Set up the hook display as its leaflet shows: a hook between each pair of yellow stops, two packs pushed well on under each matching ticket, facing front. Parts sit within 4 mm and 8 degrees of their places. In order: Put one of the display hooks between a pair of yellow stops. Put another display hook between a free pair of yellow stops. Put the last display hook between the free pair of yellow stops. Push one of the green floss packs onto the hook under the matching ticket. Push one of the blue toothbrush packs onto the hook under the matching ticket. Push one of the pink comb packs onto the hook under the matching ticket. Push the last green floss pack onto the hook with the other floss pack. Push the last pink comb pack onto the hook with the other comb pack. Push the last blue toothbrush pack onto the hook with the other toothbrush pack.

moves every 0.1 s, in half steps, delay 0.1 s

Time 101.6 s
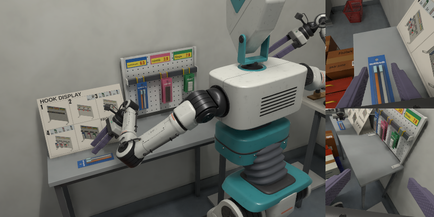C527 R625605581425563520523496597128e707625539 L408687521429568480471498596052e463651460

L489504489
hold
hold
hold
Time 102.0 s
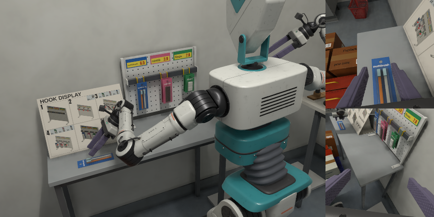C527 R625605581425563520523496597128e707625539 L405687518432570477467500594052e463650461

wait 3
L498498501
hold
L500500500
hold
L500502500
L494514501
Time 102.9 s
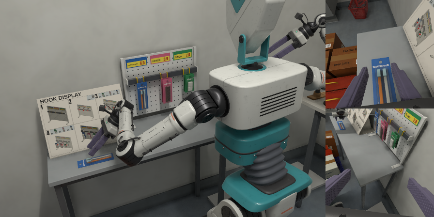C527 R625605581425563520523496597128e707625539 L405687519432570477467500594052e463650461

L488530498
L486542497
L486544497
L488538497
